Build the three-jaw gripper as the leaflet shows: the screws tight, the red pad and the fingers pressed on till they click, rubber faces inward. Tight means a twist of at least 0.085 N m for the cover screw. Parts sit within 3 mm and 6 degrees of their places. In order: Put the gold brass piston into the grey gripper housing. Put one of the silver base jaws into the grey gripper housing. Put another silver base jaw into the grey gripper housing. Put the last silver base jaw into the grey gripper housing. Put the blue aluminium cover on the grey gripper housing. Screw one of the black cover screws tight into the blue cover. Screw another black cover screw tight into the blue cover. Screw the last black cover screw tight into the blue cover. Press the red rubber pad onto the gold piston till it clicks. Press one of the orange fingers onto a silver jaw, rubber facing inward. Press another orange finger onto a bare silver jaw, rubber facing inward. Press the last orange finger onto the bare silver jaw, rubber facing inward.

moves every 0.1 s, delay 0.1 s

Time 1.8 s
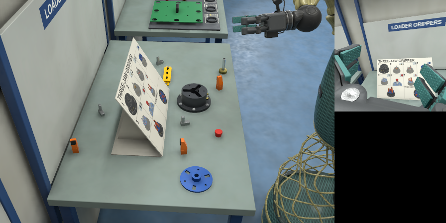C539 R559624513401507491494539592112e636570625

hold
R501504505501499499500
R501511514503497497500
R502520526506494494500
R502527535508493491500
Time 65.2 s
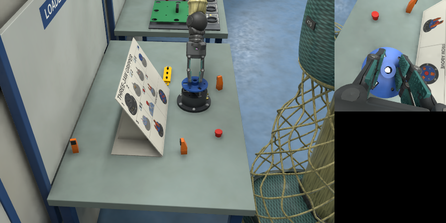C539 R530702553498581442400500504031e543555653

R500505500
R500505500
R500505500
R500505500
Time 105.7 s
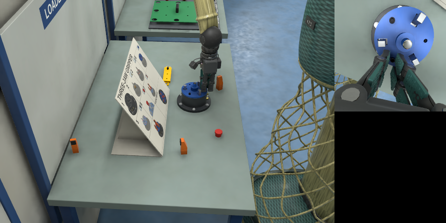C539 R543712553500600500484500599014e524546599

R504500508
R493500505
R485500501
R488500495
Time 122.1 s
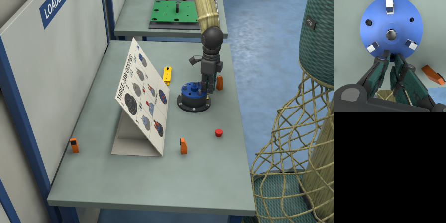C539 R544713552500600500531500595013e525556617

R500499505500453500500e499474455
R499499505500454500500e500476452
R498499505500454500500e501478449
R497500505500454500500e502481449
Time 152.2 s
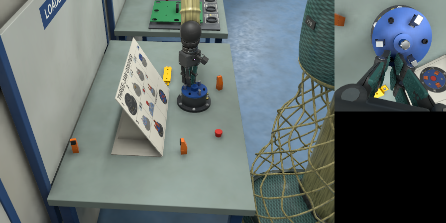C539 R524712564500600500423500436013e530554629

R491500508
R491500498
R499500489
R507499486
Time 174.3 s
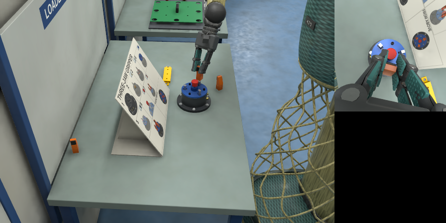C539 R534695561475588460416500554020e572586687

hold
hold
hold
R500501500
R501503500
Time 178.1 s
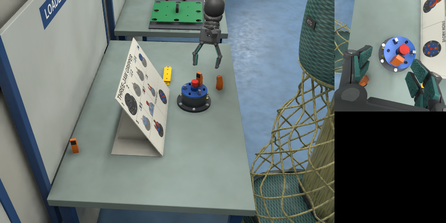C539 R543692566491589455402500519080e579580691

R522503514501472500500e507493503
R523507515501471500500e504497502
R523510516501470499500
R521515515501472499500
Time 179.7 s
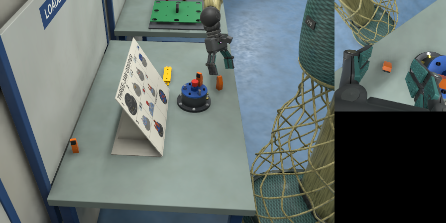C539 R560707579525590464418500443080e574578688

hold
R500500499
hold
R500502499500500500460
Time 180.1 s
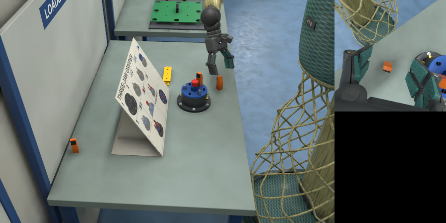C539 R561707579525590464417500444080e575578688

R500509499500501500460
R500516498500502500460
R499519498500502500500
R499519499
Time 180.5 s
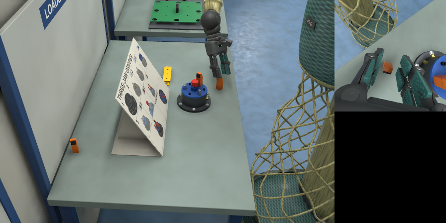C539 R560712579524590463416500445037e572580687

R500518500
R501516500
R500509500
hold
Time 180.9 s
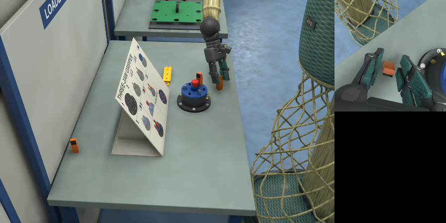C539 R560719579524590463416500445037e566582683

hold
R501499500500500500463
hold
hold
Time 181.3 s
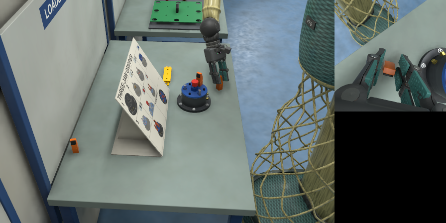C539 R560720579524590463416500445022e566583683

hold
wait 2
R499488499
R497475500501502500500
R492466501501507500500e528491517
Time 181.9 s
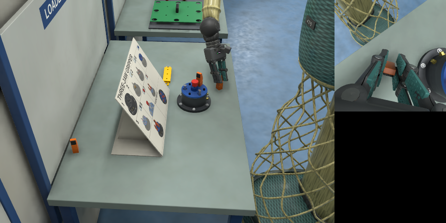C539 R560718579524590463416500445020e567582684

R486464501502513500500
R478470502503520500500
R472478502503525500500
R470484503503528500500
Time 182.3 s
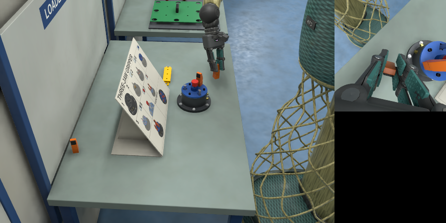C539 R554703580516591462407501463020e579578691

R471488504503529500500
R473489503503529501500e507499503
R473490501504529501500e502502501
R474491499503529501500e499502500
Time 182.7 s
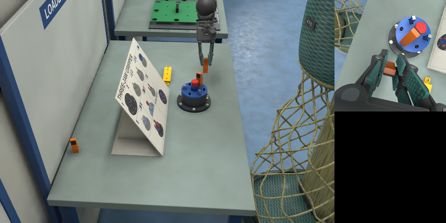C539 R541697581500593462400502505020e584577693

R477492498502529501500e496502498
R479492496501529501500e494504497
R482494495501529502500
R484495493501529502500
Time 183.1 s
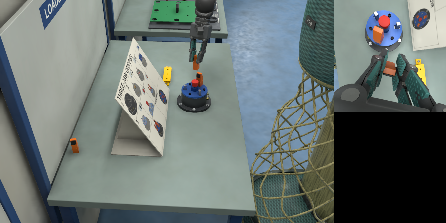C539 R531694581484594469412501548020e582578692

R486496490500529502500
R488497488499529503500
R490497487499529503500
R491498486499529503500
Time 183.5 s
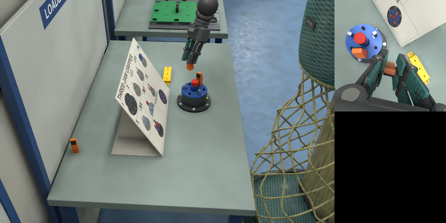C539 R524692577469593479441498581020e574579688

R492499485499528503500
R492499485498528503500
R493498486498526503500
R495498489499521503500
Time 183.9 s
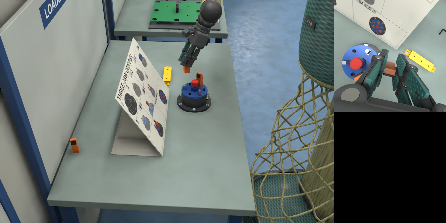C539 R520692571460591493481499598020e561582679

R497499492500515502500e482507485
R499500496500508501500e491505492
hold
hold
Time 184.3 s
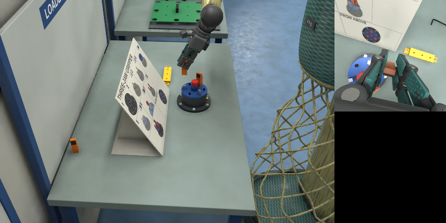C539 R518691567456590502504500600020e553584673

hold
R500500491
R501501482
R501502475
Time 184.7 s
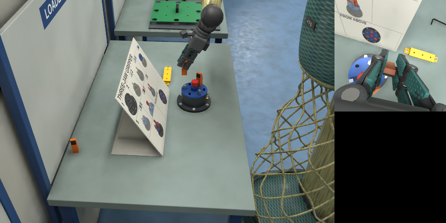C539 R518691566456590502504500600020e552584671

R502502473
R502506479
R501509487
R500507494
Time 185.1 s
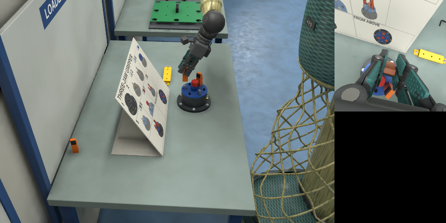C539 R519693556456590502504500600020e542584661

hold
hold
hold
hold
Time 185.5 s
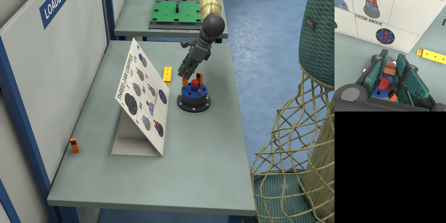C539 R519695554456590502504500600020e541586659

hold
R501502500
R501504500
R500504499
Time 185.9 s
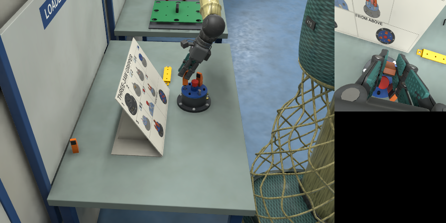C539 R519696554456590502504500600020e541586659

R500503499
R501502500
R501503500
R500504500
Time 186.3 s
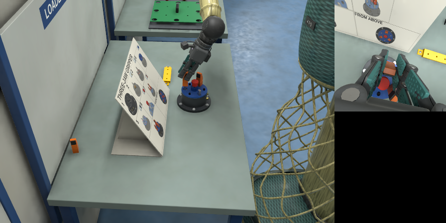C539 R519697554456590502504500600020e540587658

R500505499
R500505499
R500505500
R500505500
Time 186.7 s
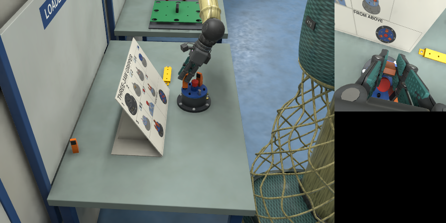C539 R519699554456590502504500600020e540588658

R501505500
R501505500
R500505500
R500505500
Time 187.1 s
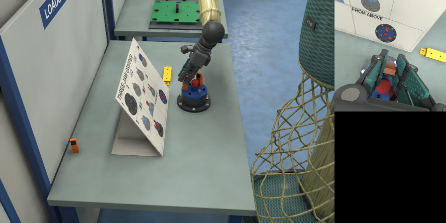C539 R519702554456590502504500600020e539589657

R501504500
hold
hold
R500503500
hold
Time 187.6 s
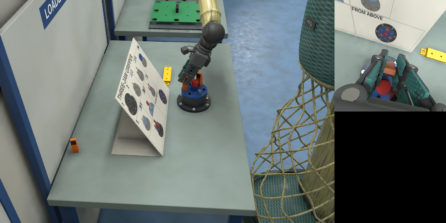C539 R519702554456590502504500600020e539590657

hold
R500502500
R500501500500500500514
R500500500500500500510
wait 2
